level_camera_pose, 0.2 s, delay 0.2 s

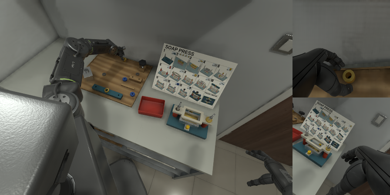R 375 503 53, -21 96 19, 31 -12 94, 81, tips 13 -10 103, 18 89 104, 3 90 105, -11 90 102, -24 88 86. L -152 696 826, 31 95 4, 13 -1 -99, 42, tips 13 -12 104, 20 -66 105, 5 -67 105, -8 -34 56, -18 -33 50. Base. Camera 753, 3 83 55, 100 -4 0
R594626263479596519531488594081t500500500i500500500m500500500r500500500l500500500 L462674456531595504513499401042t500500500i500500500m500500500r500500500l500500500 B500500500

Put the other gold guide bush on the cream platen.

L462675457531595504514500401042
